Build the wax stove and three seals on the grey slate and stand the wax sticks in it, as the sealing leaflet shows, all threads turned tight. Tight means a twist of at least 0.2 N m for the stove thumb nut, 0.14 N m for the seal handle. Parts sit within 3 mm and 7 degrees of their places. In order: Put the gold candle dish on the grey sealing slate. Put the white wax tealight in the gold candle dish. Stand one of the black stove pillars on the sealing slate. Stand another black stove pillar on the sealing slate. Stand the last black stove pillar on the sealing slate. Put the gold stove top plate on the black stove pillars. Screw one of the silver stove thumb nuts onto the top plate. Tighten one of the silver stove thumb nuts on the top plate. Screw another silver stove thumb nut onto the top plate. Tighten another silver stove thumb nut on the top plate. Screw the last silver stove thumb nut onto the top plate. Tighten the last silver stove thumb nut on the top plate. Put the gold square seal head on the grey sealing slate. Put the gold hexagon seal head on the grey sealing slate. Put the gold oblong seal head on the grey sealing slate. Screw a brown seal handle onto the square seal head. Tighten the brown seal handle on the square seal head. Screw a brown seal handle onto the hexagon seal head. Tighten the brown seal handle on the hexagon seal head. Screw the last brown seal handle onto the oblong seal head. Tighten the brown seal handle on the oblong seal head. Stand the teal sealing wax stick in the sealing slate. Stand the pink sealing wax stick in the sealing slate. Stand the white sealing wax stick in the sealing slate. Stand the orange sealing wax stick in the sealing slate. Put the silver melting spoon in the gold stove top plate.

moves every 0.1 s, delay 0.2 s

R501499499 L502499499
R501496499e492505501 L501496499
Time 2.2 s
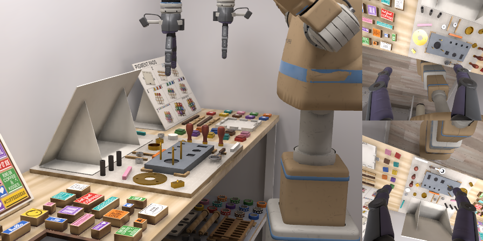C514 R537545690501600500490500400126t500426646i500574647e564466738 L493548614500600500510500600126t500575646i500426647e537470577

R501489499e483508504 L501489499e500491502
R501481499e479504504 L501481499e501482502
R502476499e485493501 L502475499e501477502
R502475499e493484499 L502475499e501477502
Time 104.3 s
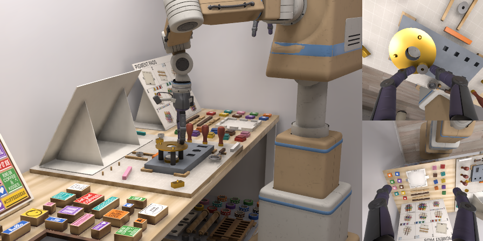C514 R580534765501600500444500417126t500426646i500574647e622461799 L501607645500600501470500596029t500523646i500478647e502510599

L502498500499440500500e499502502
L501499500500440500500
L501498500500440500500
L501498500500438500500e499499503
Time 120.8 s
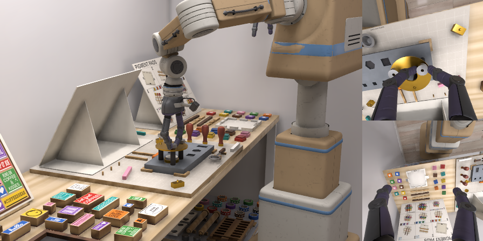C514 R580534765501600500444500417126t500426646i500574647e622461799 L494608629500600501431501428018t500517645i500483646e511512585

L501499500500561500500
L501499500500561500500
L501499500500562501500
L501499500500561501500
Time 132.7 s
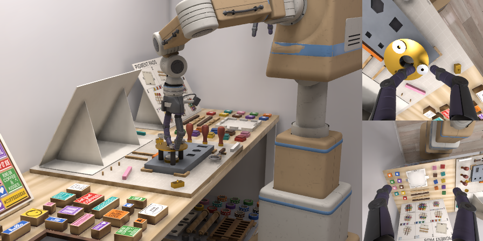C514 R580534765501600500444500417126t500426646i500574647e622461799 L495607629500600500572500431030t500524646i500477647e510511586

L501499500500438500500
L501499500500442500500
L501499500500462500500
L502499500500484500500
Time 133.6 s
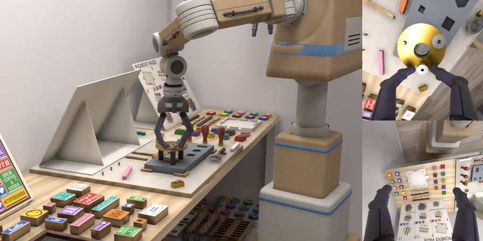C514 R580534765501600500444500417126t500426646i500574647e622461799 L495608629500600500599500512029t500523646i500478647e511513586

Lt500495500i500505500
Lt500499500i500501500
Lt500495498i500508497
Lt500489495i500516493
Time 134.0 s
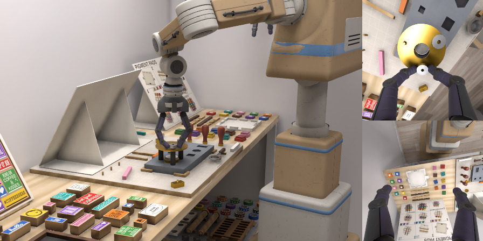C514 R580534765501600500444500417126t500426646i500574647e622461799 L495608630500600500599500512018t500517646i500483646e510513586

Lt500486494i500521491
L501498500500504501500
L501498500500525501500t500486495i500520492
L502498500500548500500
L501498500500560500500
L501498500500562500500e498497502
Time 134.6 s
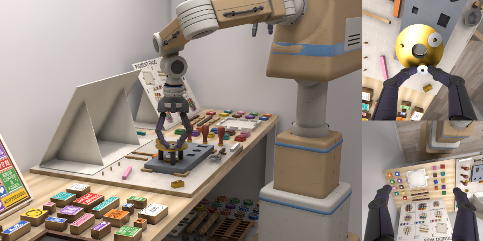C514 R580534765501600500444500417126t500426646i500574647e622461799 L495608630500600500595500469018t500517646i500483646e511513586

L501498500500564500500
L501498500500563500500
L501498501500564500500
L501498501500564500500
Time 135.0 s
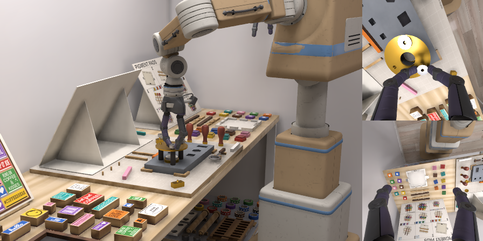C514 R580534765501600500444500417126t500426646i500574647e622461799 L495608629500600500546500411018t500517646i500483646e510512586

L501498501500562500500
L501498501500562500500e498498502
L502498501500564500500
L502498501500563500500
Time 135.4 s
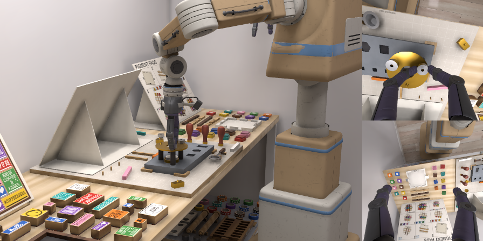C514 R580534765501600500444500417126t500426646i500574647e622461799 L495608629500600500459500409018t500517646i500483646e510512586

L502498501500564500500
L501498500500563500500
L502498500501563500500e499495500
L502498501501563500500
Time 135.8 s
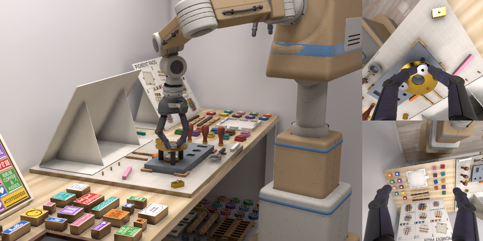C514 R580534765501600500444500417126t500426646i500574647e622461799 L494608629500600500403500475018t500517646i500483646e510512586

L502498501500564501500
L502498500500564501500
L502498500500564500500
L502498500500562500500
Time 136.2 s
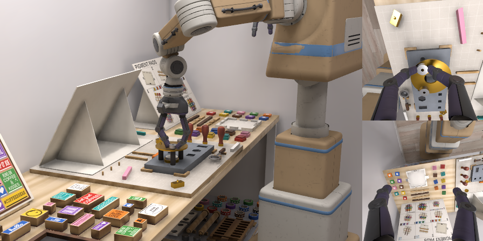C514 R580534765501600500444500417126t500426646i500574647e622461799 L494608630500600500421500561018t500517646i500483646e510511586

L502498500500563500500
L502498500500562500500
L502498500500563500500e498497502
L502498500500563500500
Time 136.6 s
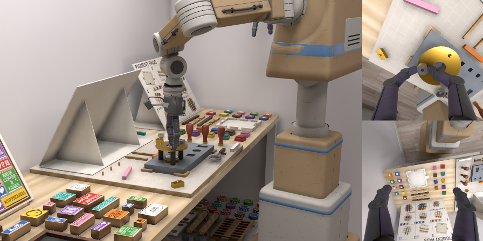C514 R580534765501600500444500417126t500426646i500574647e622461799 L495608630500600500508500600018t500517646i500483646e510511586

L501498500500564500500
L501498500500559500500
L502498500500538500500
L502498500500516501500
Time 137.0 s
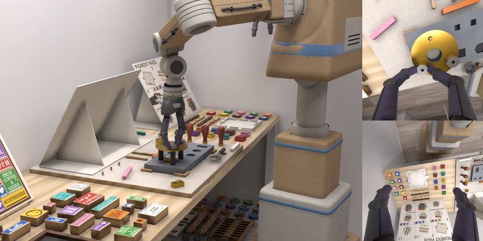C514 R580534765501600500444500417126t500426646i500574647e622461799 L495608630500600500575500566018t500517646i500483646e510510587

hold
L501498500500500500500
hold
hold
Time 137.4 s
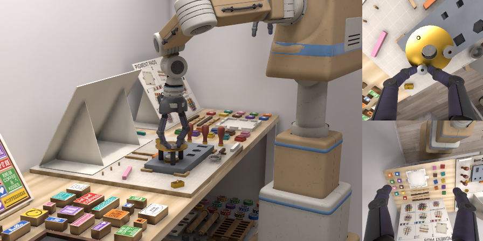C514 R580534765501600500444500417126t500426646i500574647e622461799 L495608630500600500584500555018t500517646i500483646e510510586

L501498500500499500500t500490496i500515494
L501498500500498500500t500496499i500505499
L501498500500496500500t500501500i500499500
L502498500500491500500t500503500i500497500
L502498500500472501500t500505500i500495500
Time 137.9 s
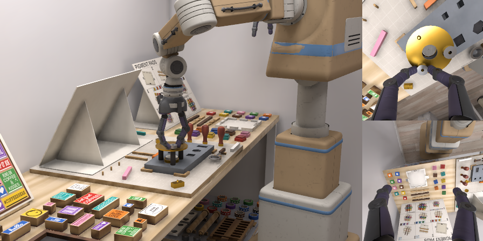C514 R580534765501600500444500417126t500426646i500574647e622461799 L494608630500600500582500557020t500518646i500482647e510510587

L501498500500452501500
L501497501500441500500e498498502
L502498501500440500500
L501498501500439500500
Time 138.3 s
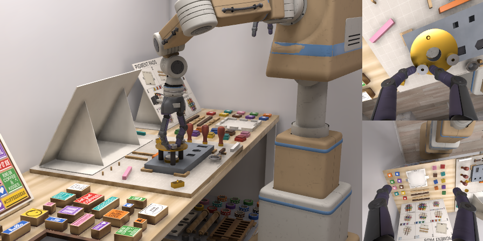C514 R580534765501600500444500417126t500426646i500574647e622461799 L495608629500600500538500592029t500523646i500477647e510510586

L502498500500439500500
L501498500500439500500
L501498500500440500500
L501498500500439500500
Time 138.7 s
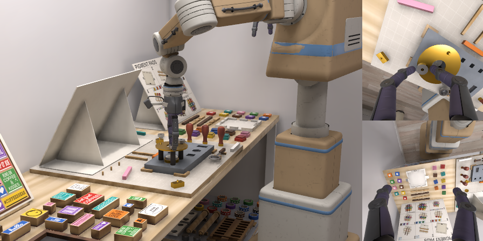C514 R580534765501600500444500417126t500426646i500574647e622461799 L495607630500600500464500593030t500523646i500477647e510511586

L502498500499440500500
L502499500499440500500e497498503
L501499501500439500500
L501498501500439500500
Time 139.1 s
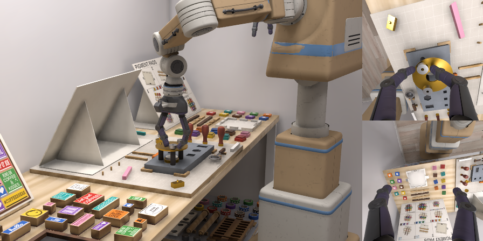C514 R580534765501600500444500417126t500426646i500574647e622461799 L495607629500600500403500522030t500523646i500477647e510511586

L502498500500439500500
L501498500500440500500
L501499500500440500500
L501499500500439500500
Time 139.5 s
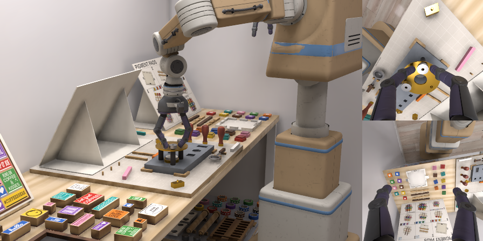C514 R580534765501600500444500417126t500426646i500574647e622461799 L495607630500600500414500450030t500523646i500477647e510511586

L502499500500439500500
L502499500500440500500e498500503
L502499500500444500500
L501499501500463500500
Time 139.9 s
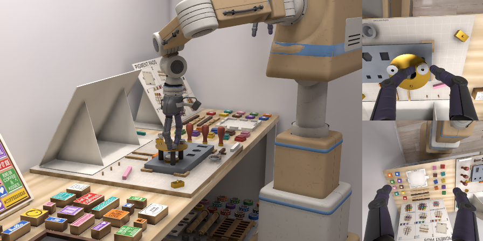C514 R580534765501600500444500417126t500426646i500574647e622461799 L495608629500600500483500402030t500523646i500477647e510512586

L501499500500484500500
hold
hold
Lt500494500i500505500
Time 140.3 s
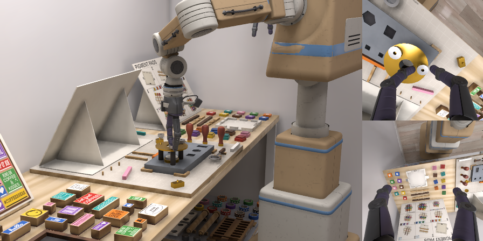C514 R580534765501600500444500417126t500426646i500574647e622461799 L494608629500600500527500404030t500523646i500477647e510512586

L502498501
Lt500494500i500505500
Lt500499500i500506500
Lt500493497i500508497
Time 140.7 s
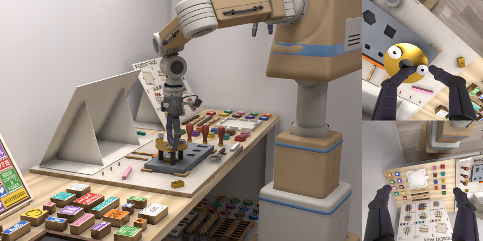C514 R580534765501600500444500417126t500426646i500574647e622461799 L495608630500600500526500404022t500519647i500480647e510512586

Lt500487495i500516494
L501498500500504500500t500482492i500522489
L501498500500521500500t500483493i500522490
L501498500500539500500t500485494i500519492
L501498501500550501500t500490497i500512496
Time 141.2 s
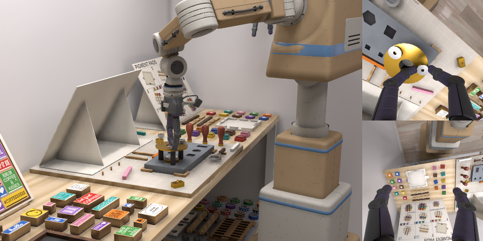C514 R580534765501600500444500417126t500426646i500574647e622461799 L495608629500600500522500402018t500517646i500483646e510512586

L502498501500553501500t500489496i500514495
L502498501500552500500t500487495i500517493
L501498500500553500500t500485494i500519492e497497504
L501498500500552500500t500483493i500521491
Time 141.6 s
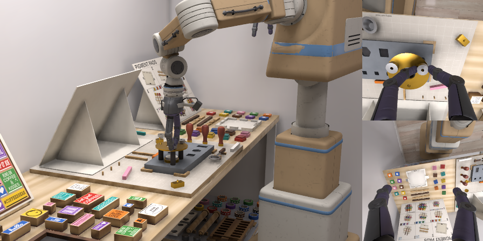C514 R580534765501600500444500417126t500426646i500574647e622461799 L495608630500600500446500416019t500518646i500483646e510512586

L502498501500553500500i500522490
L502498501500552500500
L502498501500548500500
L502498500500532500500
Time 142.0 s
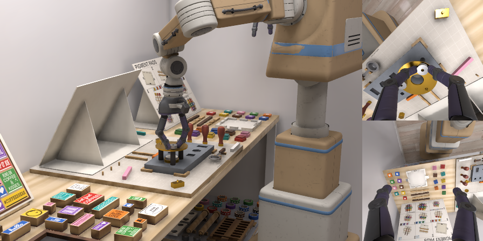C514 R580534765501600500444500417126t500426646i500574647e622461799 L495608629500600500403500475018t500518646i500483646e510511586

hold
hold
hold
L502498501500522500500t500477489i500531484
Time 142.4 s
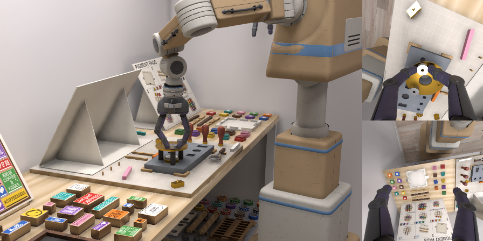C514 R580534765501600500444500417126t500426646i500574647e622461799 L494608629500600500400500502018t500517646i500483646e510511586

L502498501500545500500t500475488i500533482
L502498500500556500500t500474487i500534481
L502498500500557500500
L502498500500558500500e498496502
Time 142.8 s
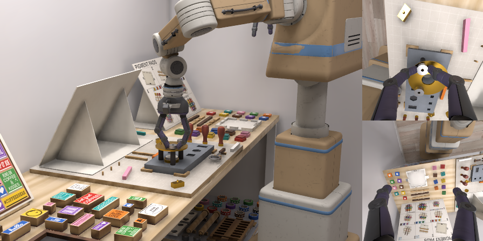C514 R580534765501600500444500417126t500426646i500574647e622461799 L494608630500600500408500540018t500517646i500483646e510511586

L502498500500556500500
L502498500500557500500
L503498500500554500500
L504497500500534500500
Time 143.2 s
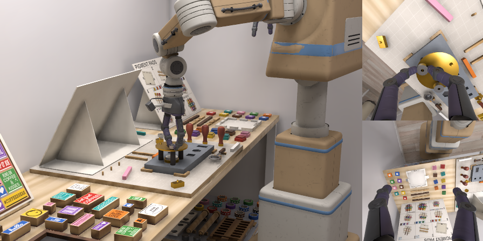C514 R580534765501600500444500417126t500426646i500574647e622461799 L494608630500600500475500597017t500517646i500483646e510510587

L502498500500514500500
hold
hold
L502498500500520500500
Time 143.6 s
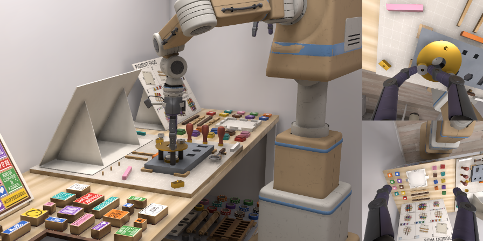C514 R580534765501600500444500417126t500426646i500574647e622461799 L495608630500600500505500600017t500516646i500483646e510510587

L502498500500536500500
L502498500500529500500
hold
L501498500500503501500
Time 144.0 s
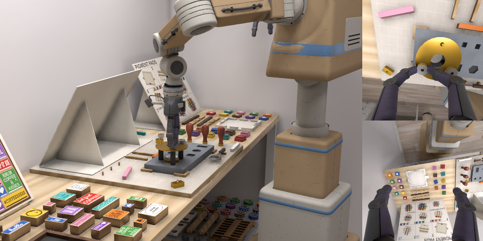C514 R580534765501600500444500417126t500426646i500574647e622461799 L495608630500600500537500593017t500516646i500483646e510510587

hold
L501498500500501500500
hold
hold
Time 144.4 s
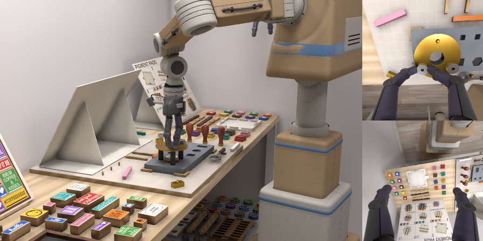C514 R580534765501600500444500417126t500426646i500574647e622461799 L495608630500600500538500592017t500516646i500483646e510510586

L501497500500502500500t500481492i500526488
L501497500500503500500t500493498i500510497
Lt500501500i500499500
L501496500t500503500i500497500
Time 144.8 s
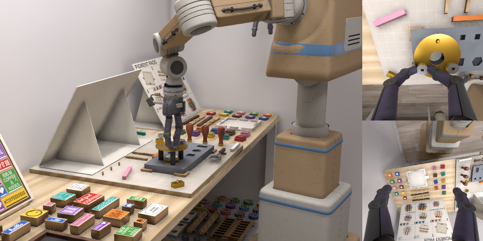C514 R580534765501600500444500417126t500426646i500574647e622461799 L495608630501600500539500592017t500517646i500483646e510510586

L502490500500500501500t500504499i500495499
L502484501500499501500t500508499i500492499
L501481504i500494500
L500484509t500504501
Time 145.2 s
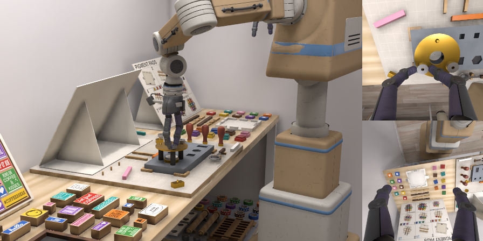C514 R580534765501600500444500417126t500426646i500574647e622461799 L495606629500600500540500592025t500521646i500479646e510509585

L498490525501502501500i500499501
L496497541502503503500e479499531
L495502554503504504500e475500542
L493505563504504505500
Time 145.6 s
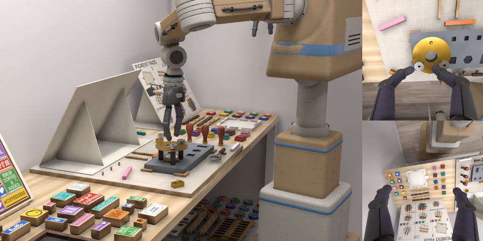C514 R580534765501600500444500417126t500426646i500574647e622461799 L494601636499600501541499591036t500527646i500474646e506508592

L493507565504505505500
L494508565503505505500
L494508566503505505500
L494508564503505506500
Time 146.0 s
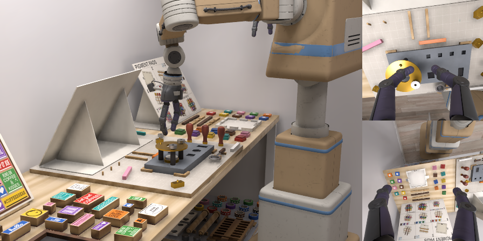C514 R580534765501600500444500417126t500426646i500574647e622461799 L490604662493600506547498588036t500526647i500474647e497511613

L494507565504505506500
L494507565504505506500
L493507564504504506500
L493508564503504506500
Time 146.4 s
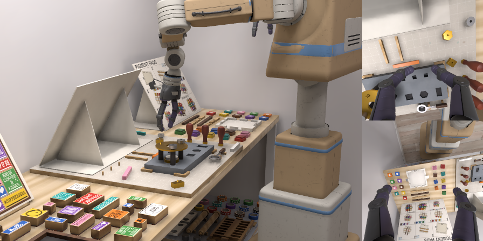C514 R580534766501600500444500417126t500426646i500574647e622461799 L487608692486598511554498584036t500526647i500474647e496515637

L493509562503505506500
L493509558503505506500
L495509545503503505500
L496510532502502504500
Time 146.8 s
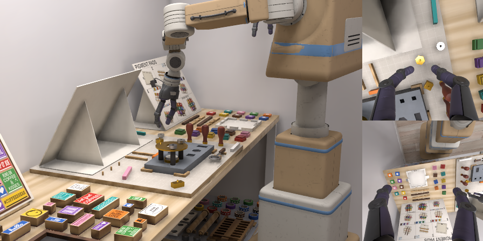C514 R580534766501600500444500417126t500426646i500574647e622461799 L484612718480597516559499581036t500526647i500474647e503519659

L497512517
L499513506501501502500
L499511500
L500508498
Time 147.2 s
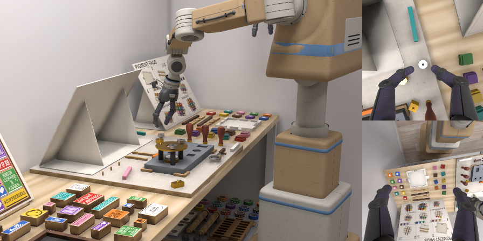C514 R580534766501600500444500417126t500426646i500574647e622461799 L483617728477596517561500580036t500526647i500474647e509523669

hold
hold
hold
hold
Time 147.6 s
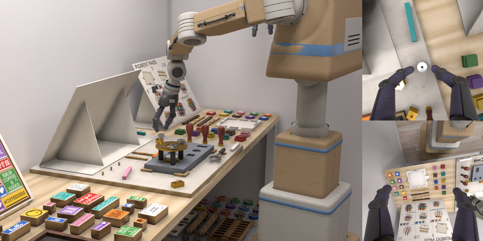C514 R580534766501600500444500417126t500426646i500574647e622461799 L483620728477596518561500579036t500526647i500474647e510525669

L500498498
L500499497
L500499497
hold
L501498498
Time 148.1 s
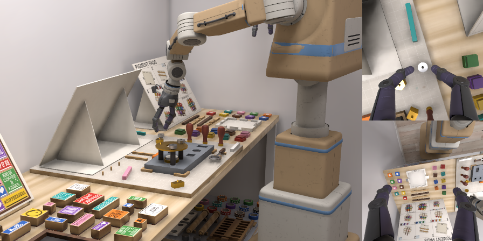C514 R580534766501600500444500417126t500426646i500574647e622461799 L483620728476596518561500579036t500526647i500474647e510525669

hold
L501499498
L501503499
L501507499
L501510500
L501510500
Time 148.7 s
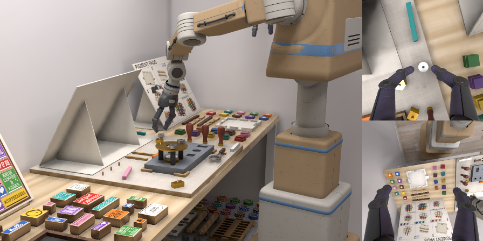C514 R580534766501600500444500417126t500426646i500574647e622461799 L483621727477596518561500579036t500526647i500474647e510526669

L501508499
L501505499
hold
hold
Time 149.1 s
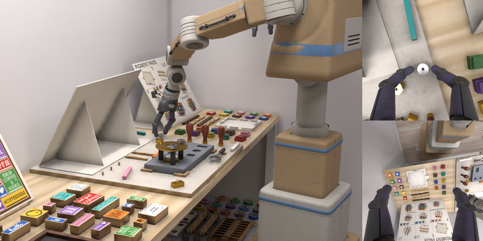C514 R580534766501600500444500417126t500426646i500574647e622461799 L483626728477596518561500579036t500526647i500474647e512529671

hold
Lt500494500i500505500
hold
Lt500494500i500505500
Lt500499499i500505500
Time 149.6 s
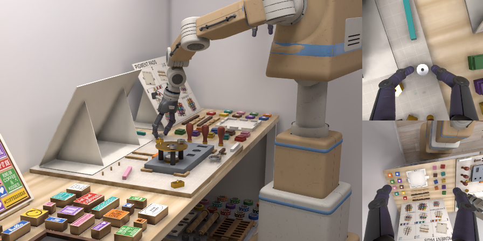C514 R580534766501600500444500417126t500426646i500574647e622461799 L483626728477596518561500579031t500524647i500477647e512529671

Li500505500
L500499497i500505500
Li500506500
Li500506500
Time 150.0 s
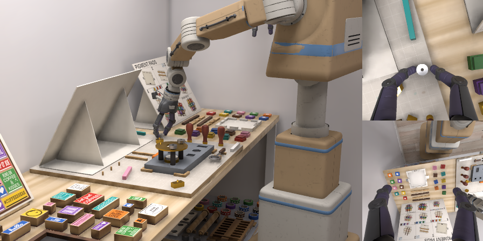C514 R580534766501600500444500417126t500426646i500574647e622461799 L483626728477596518561500579027t500525647i500481647e512529671

Li500506500
R501499499 Li500507499
Li500507499
Lt500497500i500506498
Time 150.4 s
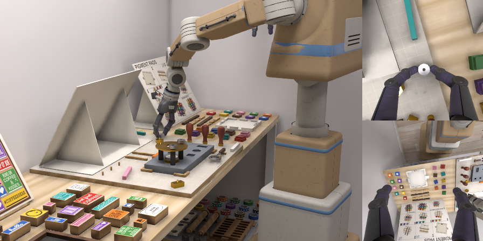C514 R580534766501600500444500417126t500426646i500574647e622461799 L482625727476595518561500579023t500523646i500484648e512529671

Lt500491497i500513494
Lt500485495i500521490
L502496499i500520491
L501490498t500492497i500512495
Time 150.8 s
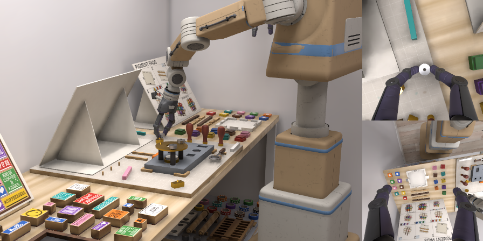C514 R580534766501600500444500417126t500426646i500574647e622461799 L483626728476596518561500579018t500522646i500487647e512529671

L500485490500499500500t500494498i500510496
L502482478500498500500
L502480463500497500500t500492498i500511496
L503479449500496499500t500491497i500513495
